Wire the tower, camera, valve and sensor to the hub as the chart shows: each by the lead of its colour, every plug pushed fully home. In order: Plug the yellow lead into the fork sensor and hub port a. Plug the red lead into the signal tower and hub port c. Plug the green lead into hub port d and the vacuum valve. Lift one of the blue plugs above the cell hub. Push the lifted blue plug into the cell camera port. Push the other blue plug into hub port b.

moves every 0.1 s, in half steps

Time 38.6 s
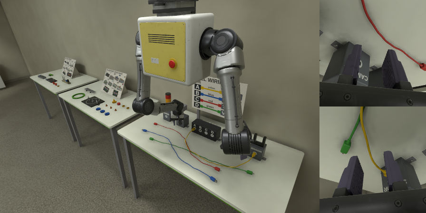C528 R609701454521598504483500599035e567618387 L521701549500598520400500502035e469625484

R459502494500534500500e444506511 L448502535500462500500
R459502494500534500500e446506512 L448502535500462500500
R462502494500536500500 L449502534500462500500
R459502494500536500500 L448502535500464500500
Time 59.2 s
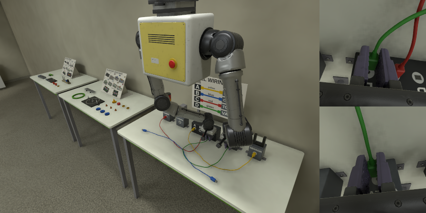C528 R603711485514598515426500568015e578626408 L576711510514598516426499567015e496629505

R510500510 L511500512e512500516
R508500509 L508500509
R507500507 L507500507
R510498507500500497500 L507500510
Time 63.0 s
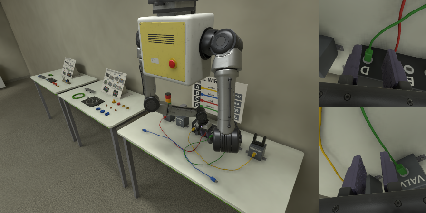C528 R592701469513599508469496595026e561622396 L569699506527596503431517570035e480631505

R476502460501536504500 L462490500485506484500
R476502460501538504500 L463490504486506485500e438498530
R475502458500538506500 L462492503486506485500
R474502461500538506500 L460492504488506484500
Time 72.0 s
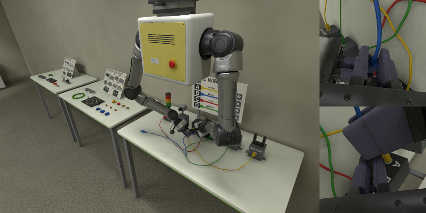C528 R549698513464571560464430561007e567629412 L541698505562567459461571558016e446622539

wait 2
R500500500501500499519
hold
R500500500500500500500
hold
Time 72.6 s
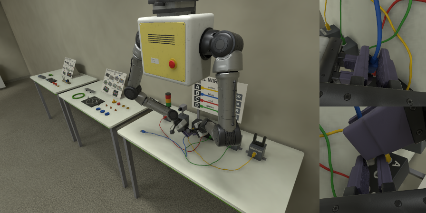C528 R549698513464571560464430561020e567629412 L541698505562567459461571558015e446622539

hold
hold
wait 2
R501496499
R506492495 L497500503501500501500
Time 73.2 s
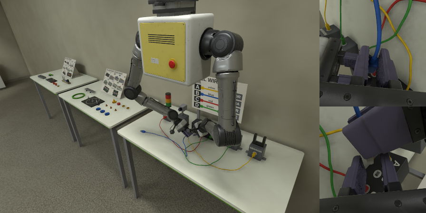C528 R549697513464571560464430561026e567628412 L541698505562567459461571558015e446622539

R509488489 L489504518507498504500
R512484483501498499508 L480506535512496510500
R513482479503494497500 L468510554519492515500
R512482475504492496500 L461512572526490519500
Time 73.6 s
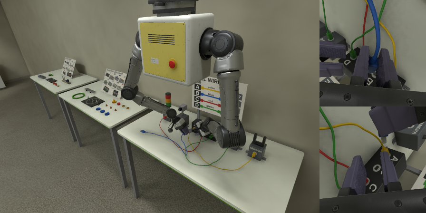C528 R552694509463571560461429559026e570627408 L536700514557576470453561564015e441621536

R509486472506488495500 L456512579529488522500
R505492470507486493500 L456512579529488522500
R505496470510484493500 L456512579529488522500
R502496470510484493500 L456512579529488522500
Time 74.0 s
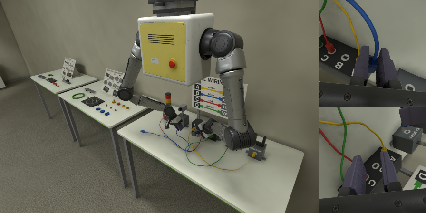C528 R553692503460569560451428550028e577624402 L526702532545589493439537570015e436619530

R504496469509484492500 L458514578529488522500
R501498469509484492500 L459516576529488522500
R502498470510484493500 L466526572528490521500
R504498472509484495500 L474534566526490519500
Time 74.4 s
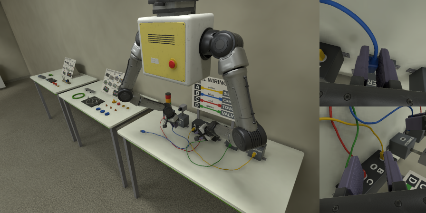C528 R554691496457567560442428538034e584621398 L518707548530594515429511570015e436620526

R504498475507486493500 L490534553521492516500
R502498479506488495500 L503530541514494512500
R500498486504492496500 L509518527508498506500
R502498493503496497500 L508506514
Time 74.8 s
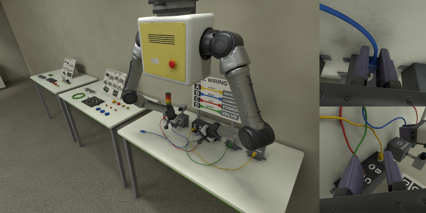C528 R554691492455567559436429531034e590619396 L519712556523594525426500568015e442623525

R497500494 L503500506
hold
hold
L500500500
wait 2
L504500504500498500500
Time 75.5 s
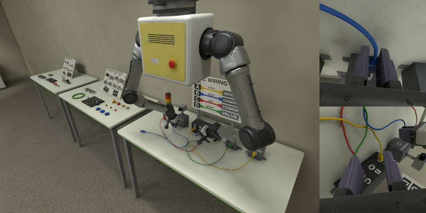C528 R554691491455566559436429530034e590618395 L519712557523594525426500568015e443624525

L510500510
L514500515
L515500516
L512500513
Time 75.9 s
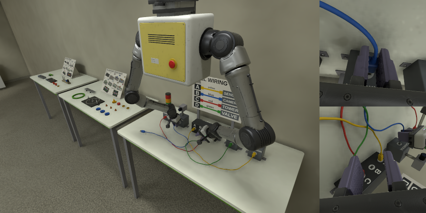C528 R554691492455566559436429530034e590618395 L522712560523594525426500567015e446625527

L508500509
L507500507
L508500509e507500513
L510498510
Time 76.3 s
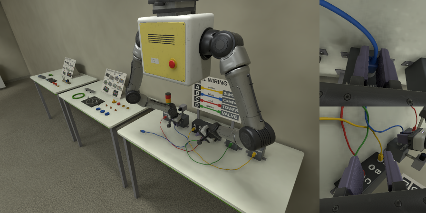C528 R554691491455566559436429530034e590618395 L523713561523594525426500567015e447625528

L512496516
L518494522
L520494525
L523492528
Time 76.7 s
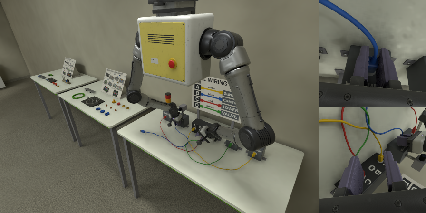C528 R554691491455566559436429530034e590618395 L525712563522595524426500567016e449625531

L523492528
L523492528
hold
hold
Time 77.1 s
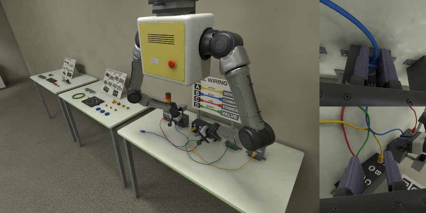C528 R553691491454566559436429530034e590618395 L525712563521595524426500567015e450625531

L509496513
L499502501
L497502497
hold
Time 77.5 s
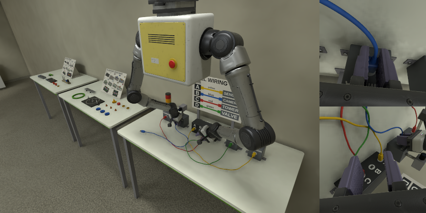C528 R554691492455566559436429530034e590618395 L525713563523594525426500567015e449625530

hold
L497502497500500500517
hold
hold
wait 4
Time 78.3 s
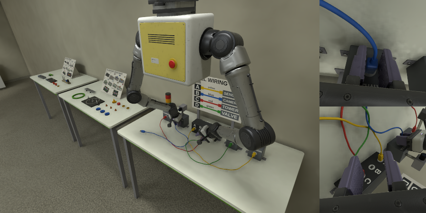C528 R554691492455566559436429530034e590618395 L524713563523594525426500567027e448625529

hold
hold
hold
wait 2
L497490497
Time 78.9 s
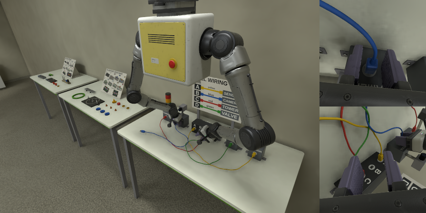C528 R554691492455566559436429530034e590618395 L524713562523594525426500567032e448625529

L493478493500498500494
L484466482499494501500
L473460474497488500500
L461466470496478498500
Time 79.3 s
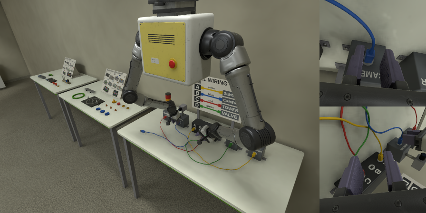C528 R554691492455566559436429530034e590618395 L520705558521594525421501562026e442623526

L456476476493470498500
L457488486493466498500
L456496497493466498500e481490471
L459500500493466498500e484492477
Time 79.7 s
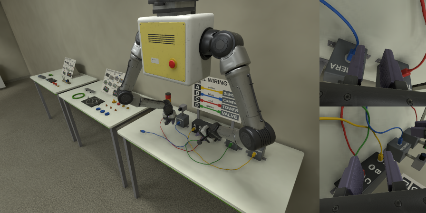C528 R554691491455566559436429530034e590618395 L510702556516596525408505540026e436620518

L459500503493466498500
L459500500493464498500
L458500499492464500500
L459500500492466500500
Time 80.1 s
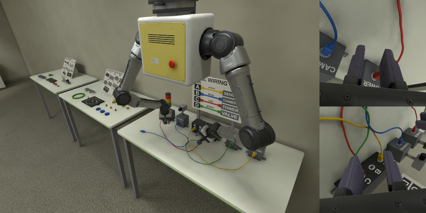C528 R554691491455566559436429530034e590618395 L501702556510597522401508513026e433619512

L459500503494466500500
L458500501494466500500
L458500499493466498500
L459498500493464498500
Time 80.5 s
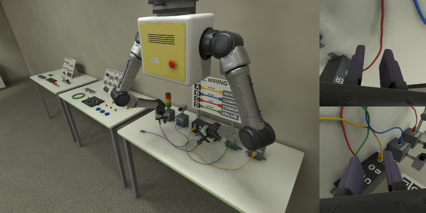C528 R554691492455566559436429530034e590618395 L491702556506598519401509486026e432617506

L459498500493464498500
L460500502493466498500
L459500500493466498500e493492487
L459500500493466498500
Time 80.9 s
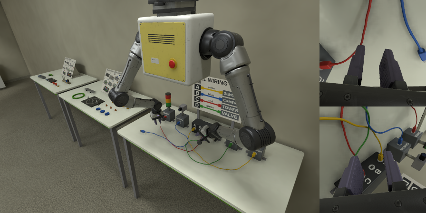C528 R554691491455566559436429530034e590618395 L483702556503599515409508460026e430616501

L459500500492466500500
L460500499492466500500
L460498502493466498500
L459498500493464498500
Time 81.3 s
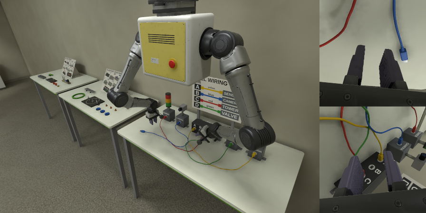C528 R554691492455566559436429530034e590618395 L473702557500600509423506437026e430614497

L458502501493464498500
L452508501493466498500
L446514501492466500500
L438524501492466500500
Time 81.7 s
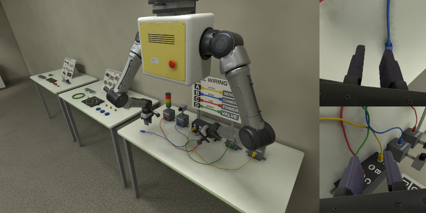C528 R554691492455566559436429530034e590618395 L462704557500600503442502418026e430614495

L435530501494468500500
L448526503497476500500
L466518502497486500500
L483508502497494500500
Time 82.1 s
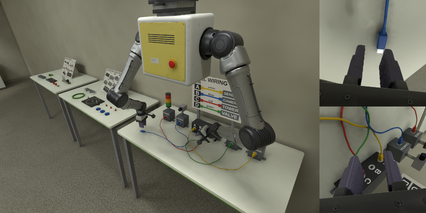C528 R554691492455566559436429530034e590618395 L452709557500600500456500410026e430614496

hold
hold
hold
L502502496503498503508
L503504494504496507500
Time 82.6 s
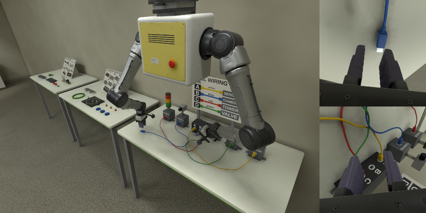C528 R554691492455566559436429530034e590618395 L452710557499600500457500410026e430614495

L506508489504496510500
L509512486507494513500
L509516483508494517500
L509516483508494517500
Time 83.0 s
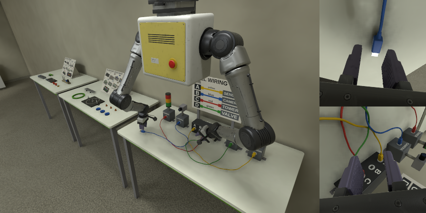C528 R554691492455566559436429530034e590618395 L453712554489599505461500408034e436616491

L507520488505494514500e529512490
L505526490505496511500e524512499
L502528496
L500524497501498501500
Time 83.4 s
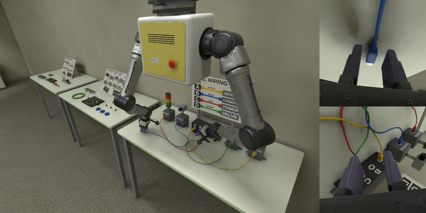C528 R554691491455566559436429530034e590618395 L455717552481598508463500407034e442619490

L499516501
L500508500
L500504500
hold
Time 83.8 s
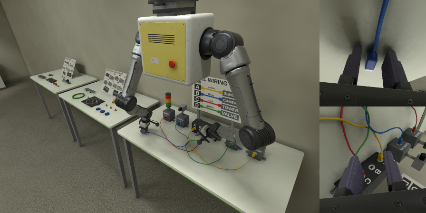C528 R554691492455566559436429530034e590618395 L454720552481598508464500407034e443620491

hold
L500500500500500500466
hold
hold
hold
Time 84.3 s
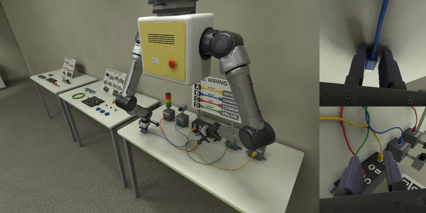C528 R554691492455566559436429530034e590618395 L454720552481598508464500407019e443620491

hold
hold
hold
hold
R501500499 L500486500500506500500
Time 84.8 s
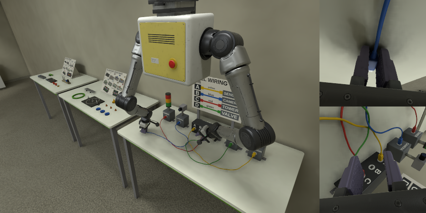C528 R554691492455566559436429530034e590618395 L455720552481598508463500407015e443620491

R504500499499500499500 L501468501500514500500
R506500497496500496500 L504452499500522500500
R506502497495502494500 L511444498500530500500
R509502495493504493500 L530454491500534500500
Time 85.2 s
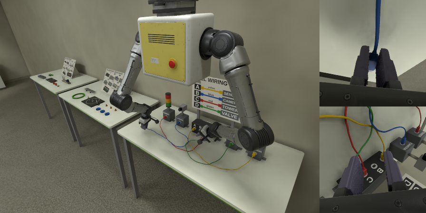C528 R555691491458570558434432533034e589618395 L456709552482598512447501415015e437615488

R513502493492504491500 L549472485500536500500
R517502492490504490500 L566488480499538501500e494498500
R517502492489504488500 L572496477499538501500
R517500492489504488500 L573496478499536499500
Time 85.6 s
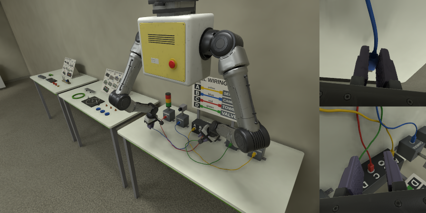C528 R559691489465577553430441540034e584619392 L471706547486598516425500434015e435615487

R519502491489504488500 L573496476499536499500
R520502492489504488500 L573498476500536500500
R517502492489504488500 L574498477500536500500
R517502492489506488500 L574496477499538499500e511510515
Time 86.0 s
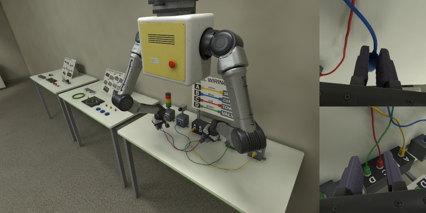C528 R563692487474584548427451547034e580619391 L487705542491598519409500457015e439617487

R517502492489506488500 L573496476499538499500e511510517
R517502492489504488500 L572498477500536500500e516514515
R519500491489504488500 L574498477500536500500
R519500491489504488500 L573496476499536499500
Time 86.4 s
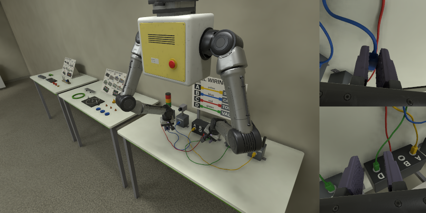C528 R567692485483590541425461553034e576619391 L503705536497598521401500485015e442619490

R517502492489504488500 L573496476499536499500
R517502492489504488500 L574498477500538500500
R519500491489506488500 L574496474500538500500
R519500491489506488500 L573496476500536500500
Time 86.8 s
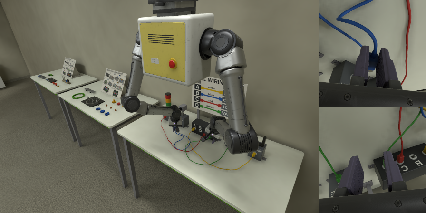C528 R571692483493594534424473559034e574620391 L520704531503598521401500513015e449623494

R517500492489504488500 L572498477500536500500e533516527
R517500492489504488500 L574496477499538499500e534516528
R519500491489504488500 L573496476499536499500e539516524
R517500489489504488500 L573498473500536500500
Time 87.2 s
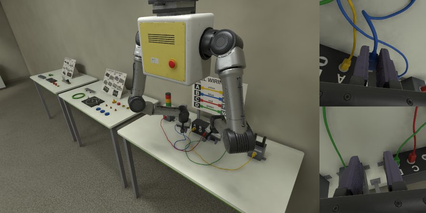C528 R575692481502597526424485563034e572620392 L536703525508598519409500540015e457627499

R517500492489504488500 L572502477500536500500
R516500493489504488500 L566516482499536499500
R516500493490504490500 L560528488499534499500
R513500493492504491500 L550532497500526500500
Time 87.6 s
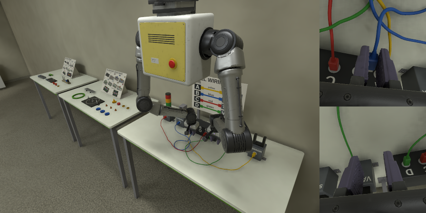C528 R579692479510598518425496566034e570621393 L550707521513598516422500563015e468630504

R509500495495502494500 L539528507499518501500
R506502497496502496500 L522518512
L512506510
R501500499
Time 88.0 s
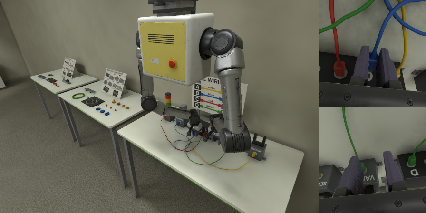C528 R580692479513598515426500567034e569621394 L555711524514598515426500567015e475631508

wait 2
L500500500
L501500501
L507500507501502499500
L512500513
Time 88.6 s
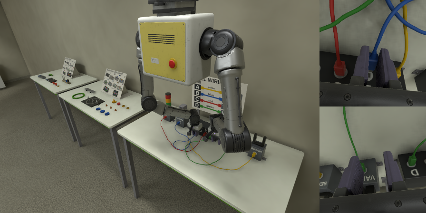C528 R580692479513598515426500567034e569621394 L555711524514598515426500568015e475631509

L515500516
L514498515
L511498512
L508500509
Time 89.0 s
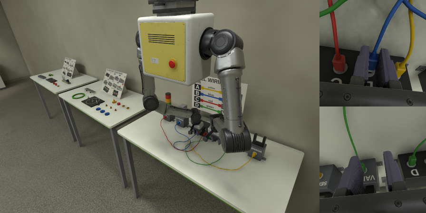C528 R580692479513598515426500567034e569621394 L558711527514598515427500568015e478631511

L507500507
L507498507
L512496513
L518496519
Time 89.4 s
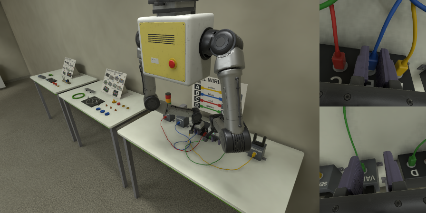C528 R580692478513598515426500567034e569621394 L559710528514598515426500568015e479631512

L519494523
L522492526
L526492531
L525492526
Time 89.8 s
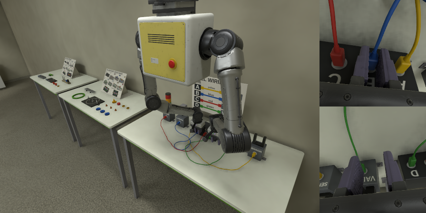C528 R579692478513598515426500567034e569621394 L561710530512598514427500568015e482631513

hold
L526492528
hold
hold
L512496513
